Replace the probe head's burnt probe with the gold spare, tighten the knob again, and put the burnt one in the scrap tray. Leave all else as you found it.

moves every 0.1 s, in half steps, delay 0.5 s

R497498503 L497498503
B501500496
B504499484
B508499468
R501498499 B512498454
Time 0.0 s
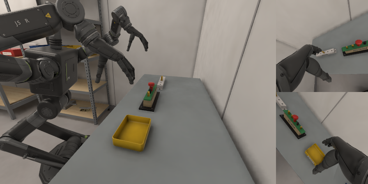C524 R480536355500600500600500510096t515488623i521606624m504606625r487607622l472604602e392511314 L498521464500600500401500490096t515512623i521394624m504394625r487393622l472396602e445507528

B516497444
B518496435
B518496431
B518496430
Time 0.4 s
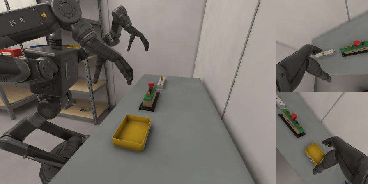C524 R478536352500600500600500507096t515488623i521606624m504606625r487607622l472604602e390511313 L500521460500600500400500493096t515512623i521394624m504394625r487393622l472396602e447507526

B518497433
B516497440
B513498450
B509498463
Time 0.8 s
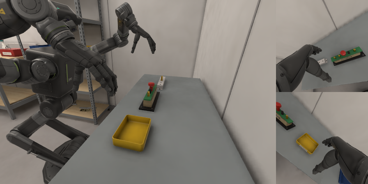C524 R467537332500600500599500489096t515488623i521606624m504606625r487607622l472604602e374512310 L508522435499600500401499511096t515512623i521394624m504394625r487393622l472396602e466507510

B505499478
hold
hold
hold
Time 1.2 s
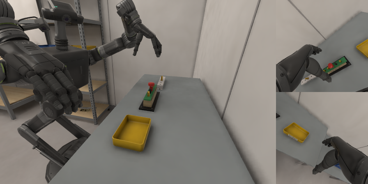C524 R451536313500600500595500470096t515488623i521606624m504606625r487607622l472604602e355512310 L510521406500600500405499530096t515512623i521394624m504394625r487393622l472396602e485507488

hold
hold
hold
hold
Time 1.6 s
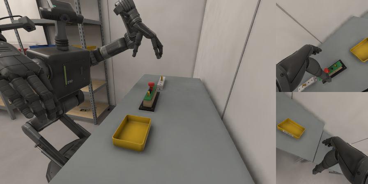C524 R445536309500600500594500465096t515488623i521606624m504606625r487607622l472604602e347512311 L510521398500600501406500535096t515512623i521394624m504394625r487393622l472396602e490507479

hold
hold
Li501500500r500505501
Lm501500500r500528499l501515506
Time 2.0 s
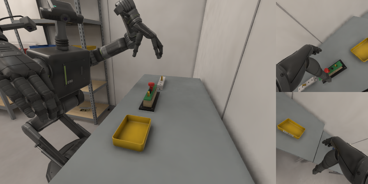C524 R445537309500600500594500465096t515488623i521606624m504606625r487607622l472604602e348511311 L510521398500600500406500535096t515512623i521394624m504394625r487393622l472396602e490507479

Li502500500m502500500r501560478l505546502
Lr502558452l507563477
Lr504534448l506547454
Lr502508467l504518458
Ll500500480
Lr500499497l501500496
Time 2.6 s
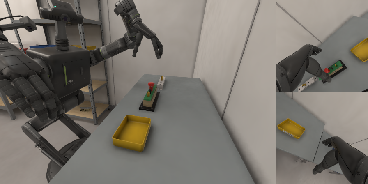C524 R445536309500600500594500465096t515488623i521606624m504606625r487607622l472604602e348511311 L510521399500600500406500535096t515512623i522395624m504394625r487403623l472399604e490507479

Ll501500498
Ri501500500r500495501 Lr500500499
Rm501500500r500472499l501485506 Ll500499498
Ri502500500m502500500r501440477l505454502
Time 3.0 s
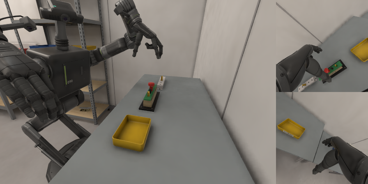C524 R445536309500600500594500465096t515488623i521606624m504606625r487607622l472604602e348511311 L510521399500600500406500535096t515512623i523394624m506394625r490460569l479462567e490507479

Rr502442452l507437477 Ll500500499
Rr505467448l506453454
Rr502492471l504482458
hold
Rr500500498l501500496
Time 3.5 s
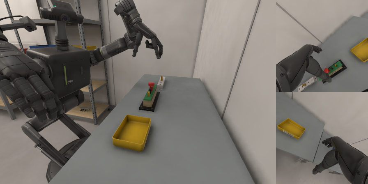C524 R445536309500600500594500465096t515488623i522605624m504606625r487597623l472601604e348511311 L510521399500600500406500535096t515512623i523394624m506394625r490460566l479461561e490507479

Rr500501496l501501497
Rr500500498l501500498 L497500500499500501500
Rr500500498 L494502497494500503500
L489506491490500507500e501502501
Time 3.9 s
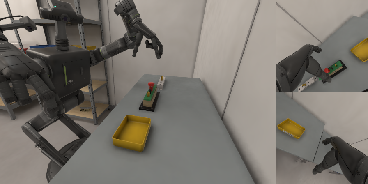C524 R445536309500600500594500465096t515488623i523606624m506606625r490540570l478538567e348511311 L510521399500600500406500535096t515512623i523394624m506394625r490460566l479461560e490507479

L483510485486498511500e501502507
L478512480480498516500e503504509
L472514474475498521500e504508510
L467516471472496526500e504508516
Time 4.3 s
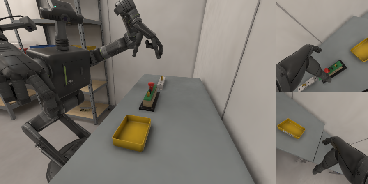C524 R445536309500600500594500465096t515488623i523606624m506606625r490540567l479539560e348511311 L510521398499600500406499535096t515512623i523394624m506394625r490460566l479461560e490507479

L458518468470494532500e505510511
L451514466466492540500e505512514
Re500496500 L444512465465490547500e507514519
L439510465462486556500e508516523
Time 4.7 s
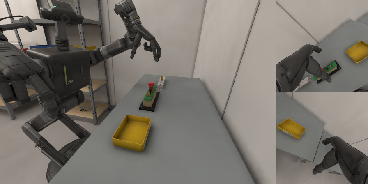C524 R445536309500600500594500465096t515488623i523606624m506606625r490540566l479539560e348511311 L507524395492599491406496535096t515512623i523394624m506394625r490460566l479461560e490508480

L434504466462484564500e508520523
L433494470463480571500e506518527
L430486473464476581500e506520527
L433476479468472591500e505518528
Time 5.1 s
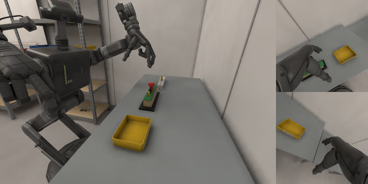C524 R445536309500600500594500465096t515488623i523606624m506606625r490540566l479539560e347511311 L498527387473592471407483533096t515512623i523394624m506394625r490460566l479461560e491510483

L441470484472468601500e505520531
L454462489476464611500e505524534
L469460494479462620500e505528534
L487458498486462627500e503526533
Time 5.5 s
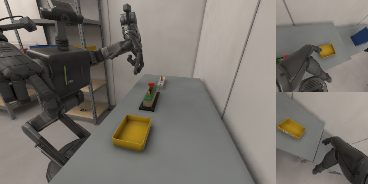C524 R445537309500600500594500465096t515488623i523606624m506606625r490540566l479539560e348511311 L484527379444563446417454531096t515512623i523394624m506394625r490460566l479461560e493513487

L507464504490460634500e502526537
L527472511494460641500e500526538
L545486515498460646500e499526537
L560504520500458651500
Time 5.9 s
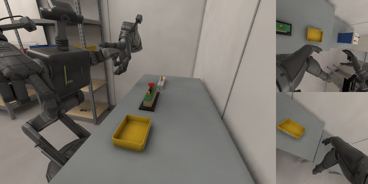C524 R445537309500600500594500465096t515488623i523606624m506606625r490540566l479539560e348511311 L472520374435507424456415530096t515512623i523394624m506394625r490460566l479461560e494517494

L573526527500456654500
L583546535500454657500
L590568542499452656500
L595586550499446653500
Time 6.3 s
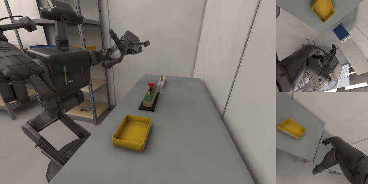C524 R445537309500600500594500465096t515488623i523606624m506606625r490540566l479539560e348511311 L474511373477458412530411535096t515512623i523394624m506394625r490460566l479461560e494521501

L592600559499440641500e492516530
L589600564500436624500
L582592566505438601500
L572580564511442581500e497502508
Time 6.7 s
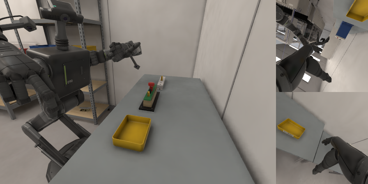C524 R445536309500600500594500465096t515488623i523606624m506606625r490540566l479539560e348511311 L491516377547472416582477553096t515512623i523394624m506394625r490460566l479461560e493526508

L565564562515448563500e498500504
L557550557520458553500e502500496
L547534549523468542500e503496492
L536524543525476537500e503492489
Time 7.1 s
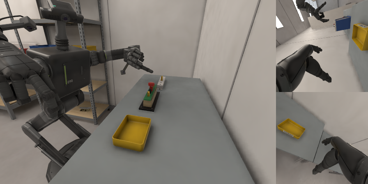C524 R445536309500600500594500465096t515488623i523606624m506606625r490540566l479539560e348511311 L511537389573536442541544580096t515512623i523394624m506394625r490460566l479461560e492530515

L523514539523484533500t503503499e503492489
L515504533522492532500e503488486
L504498527519498532500e503490486
L498492521516504532500e502488490
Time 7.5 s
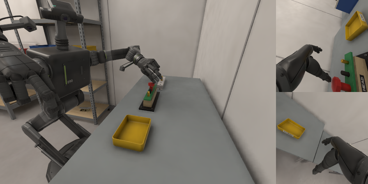C524 R445537309500600500594500465096t515488623i523606624m506606625r490540566l479539560e348511311 L524553402562573472488544589096t513510623i523394624m506394625r490460566l479461560e491530516

L490488518513508529500e503490486
L485486517511510529500
L481482512508512526500
L480480511505514523500
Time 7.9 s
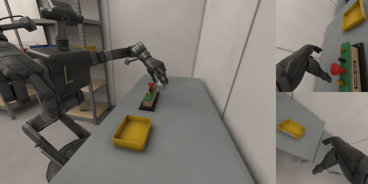C524 R445537309500600500594500465096t515488623i523606624m506606625r490540566l479539560e348512311 L529557410544589493469523592096t515513623i523394624m506394625r490460566l479461560e492529514

L480478508504514521500
L480478508502514520500
L480480505500512517500
L483482505498512516500e499492499
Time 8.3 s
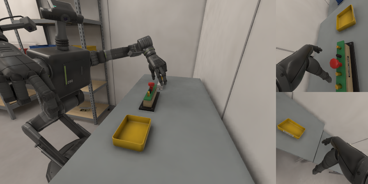C524 R445537309500600500594500465096t515488623i523606624m506606625r490540566l479539560e348512311 L527556414525597501470507595096t515513623i523394624m506394625r490460566l479461560e492527512

L484484504498510513500
L489484505500508508500
L491488503500506506500
hold
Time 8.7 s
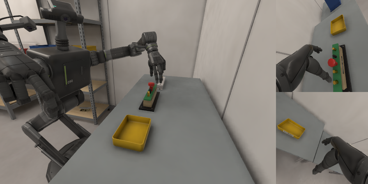C524 R445536309500600500594500465096t515488623i523606624m506606625r490540566l479539560e348512311 L523552415510599502478500598096t515513623i523394624m506394625r490460566l479461560e493526510

L497496503499502501500
hold
hold
hold
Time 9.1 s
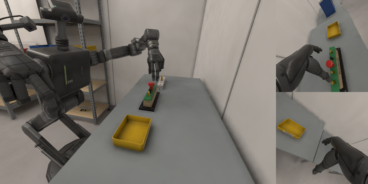C524 R445536309500600500594500465096t515488623i523606624m506606625r490540566l479539560e347511311 L520550416502600501485499599096t515513623i523394624m506394625r490460566l479461560e493525509

hold
hold
L498496504
hold
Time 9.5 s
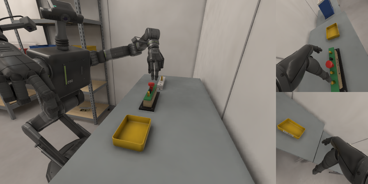C524 R445536309500600500594500465096t515488623i523606624m506606625r490540566l479539560e348511311 L519549416500600500487500599096t515513623i523394624m506394625r490460566l479461560e493525509

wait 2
L497506503t500494502i500505501m500502500
L497514503t500488502i500511501m500508500
L498522504t499485502i501514501m500512500
L500524503i501512500m500512500
L500526503t500494500i500511500m500512500
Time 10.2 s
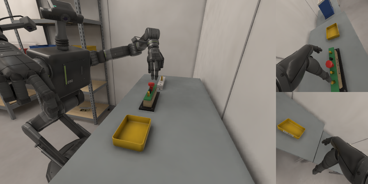C524 R445536309500600500594500465096t515488623i523606624m506606625r490540566l479539560e348511311 L519549416500600500487500599096t515513623i523394624m506394625r490460566l479461560e493525509

L499526501i500511500m500512500
L497526503t500499498i500512500m500512500
L497526503t500493499i500504500m500512500
L500524503t500490500i500505500m500505500
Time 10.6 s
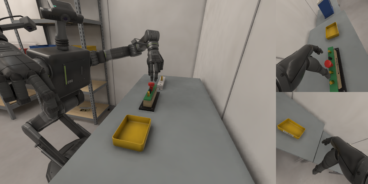C524 R445536309500600500594500465096t515488623i523606624m506606625r490540566l479539560e348511311 L519552416500600500487500599080t515501625i524408626m506404625r490460566l479461560e493526510

L500520503t500489500m500504500
L500512503t500496500i500504500m500503500
Lt501480497i499512498m500512497r500499498l500499498
Lt500498500i500500499m501501500r500500501l500499500
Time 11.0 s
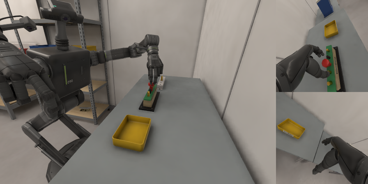C524 R445536309500600500594500465096t515488623i523606624m506606625r490540566l479539560e348511311 L519557416500600500487500599060t515495625i524422626m506418625r490460566l479461560e493529511

Lt500492499i500505499m500504499r499500500l500500499
Lt501479494i499512497m500510497r500500498l500500499
Lt504459483i498523494m499521492l500500497
Lt506454477i497525491m499523490r500500497l501500497
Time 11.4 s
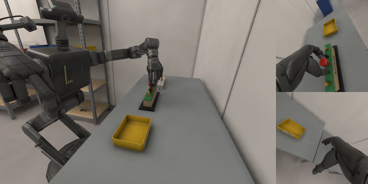C524 R445536309500600500594500465096t515488623i523606624m506606625r490540566l479539560e348511311 L519561416500600500487500599044t515485625i524425626m506425625r490460566l479461560e493531511

L499498501r500500497l501499498
Lt506454476i496527490m500524490r500500497l501499498
Lr500500497l500499498
Lr500500497l500500498
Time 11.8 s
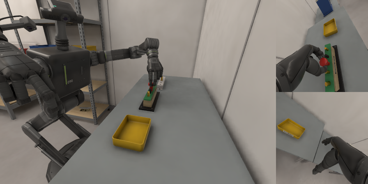C524 R445536309500600500594500465096t515488623i523606624m506606625r490540566l479539560e348511311 L519561416500600500487500599029t515475623i524432624m506431624r490460564l478461558e493531511

hold
Lt507453475i493524491m495525489r500499498l500499498
L497498503499478501500e496486510
L498500504500440500500t509454476m496524489r500499498l500499498
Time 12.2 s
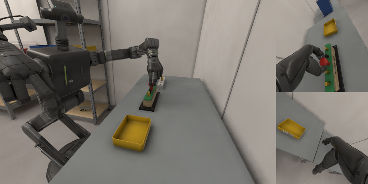C524 R445536309500600500594500465096t515488623i523606624m506606625r490540566l479539560e348511311 L519561416500600500487500599027t515474624i526433625m508432624r490460561l479460555e493531511

L500500503500410500500
L500500503500398500500t508453475i498527489r499499499
L500500503500394500500
L500500503500390500500e506456448
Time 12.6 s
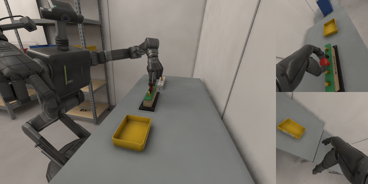C524 R445536309500600500594500465096t515488623i523606624m506606625r490540566l479539560e348511311 L519561416500600500486500599027t513475624i525434625m507432625r490459558l478459552e493531511

L500498503500390500500t505455476i492523490r500498499
L500498503500388500500t504457479i490521492m503522490
L500498503500388500500t504458480i491521491m503521490e507472405
L498498504500388500500t504458480e498462400
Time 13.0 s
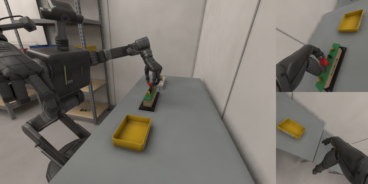C524 R445536309500600500594500465096t515488623i523606624m506606625r490540566l479539560e348511311 L519561416499600500433500575025t517474624i527434625m503433624r490458556l478458551e492525513

L498500504501390501500t504458480e480436395
L498500504503390500500e463416394
L498498504501388501500e460432394
L498498504500388500500e467466402
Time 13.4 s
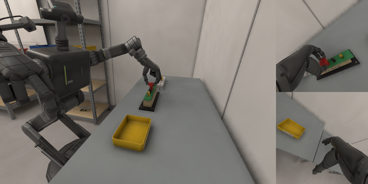C524 R445537309500600500594500465096t515488623i523606624m506606625r490540566l479539560e348512311 L519561416499600499400499509025t517474624i526434625m504433625r490457556l478458551e493518501

L497500506500390500500e473488407
L498498504500390500500t504457479i495524490e479508417
L496500504500394500500e478510424
L496500504499404501500e475506430
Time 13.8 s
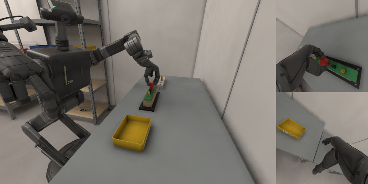C524 R445536309500600500594500465096t515488623i523606624m506606625r490540566l479539560e348511311 L519561416500600500421500438026t517474624i526434625m505433625r490457556l478458551e490506481

L496500504499414501500t503458481m500521491e465496428
L497498503499440501500t501479494i496511497m500510497e472500447
Lt500499500i500499500m499500500
Lt500501500i500499500m500499500
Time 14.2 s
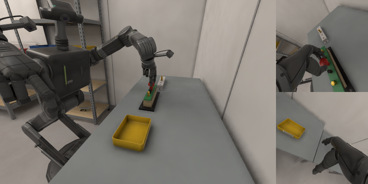C524 R445537309500600500594500465096t515488623i523606624m506606625r490540566l479539560e348511311 L519561416500600500486500401026t517474624i526434625m505433625r490457556l478458551e484502463

Lt500501500i500498500m500498500
Lt500501500i500498500m501498500
Lt500502499i500497500m500497500
Lt499506500i499493500m500493500r500501502l500501501
